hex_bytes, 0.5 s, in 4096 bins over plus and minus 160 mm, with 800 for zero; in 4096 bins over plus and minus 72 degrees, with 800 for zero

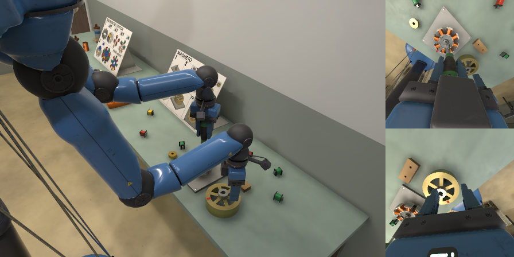R 138 723 651, 0 100 -1, -2 -1 -100, 55. L 47 629 837, 0 100 0, 92 0 -39, 30. Base. Camera 836, 0 59 81, 100 -1 0

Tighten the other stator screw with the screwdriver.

8008008008008008006B07EA80E80F804801E89FEE800800800
